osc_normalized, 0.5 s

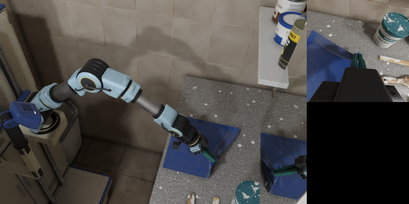R 156 -917 1019, 5 -64 -76, -99 -10 2, 3. Camera -525 -834 2045, 66 17 -73, 26 -97 1

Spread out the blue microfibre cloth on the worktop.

[-0.004, 0.321, 0.012, 0.018, 0.004, 0.490, 1.00]
